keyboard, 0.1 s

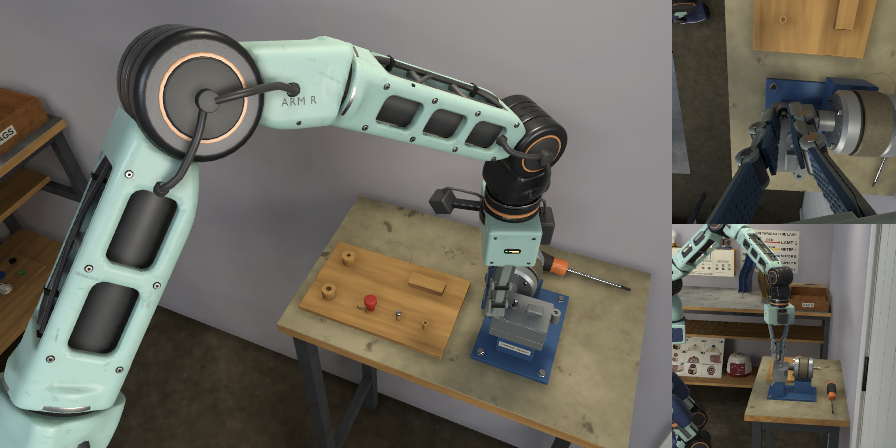R 172 656 485, 2 100 0, 10 0 99, 13. Base. Camera 773, -5 71 70, 100 8 0

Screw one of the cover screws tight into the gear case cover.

> e1
